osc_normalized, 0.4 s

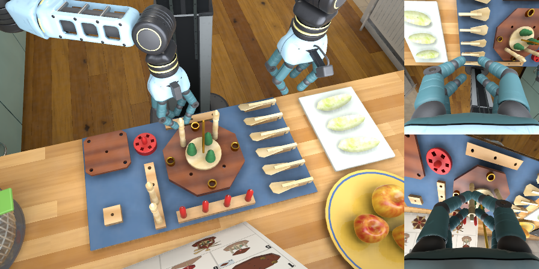R 482 -33 139, 21 10 -97, -42 91 0, 0, tips 19 -5 130, 19 7 130, -19 13 131, -19 -13 131. L 470 212 230, 0 0 -100, 18 -98 1, 20, tips 19 18 131, 19 -18 131, -19 -17 131, -19 18 131. Base. Camera 886 -4 738, -51 4 -86, 8 100 0

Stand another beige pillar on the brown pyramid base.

[0.000, 0.000, 0.000, 0.000, 0.000, 0.000, 0.52, 0.000, -0.139, 0.021, 0.000, 0.147, 0.030, 0.000, 0.140, 0.030, 0.000, -0.143, 0.030, 0.000, 0.000, 0.000, 0.000, 0.000, 0.000, 0.64, 0.000, 0.000, 0.000, 0.000, 0.000, 0.000, 0.000, 0.000, 0.000, 0.000, 0.000, 0.000, 0.000, 0.000, 0.000]
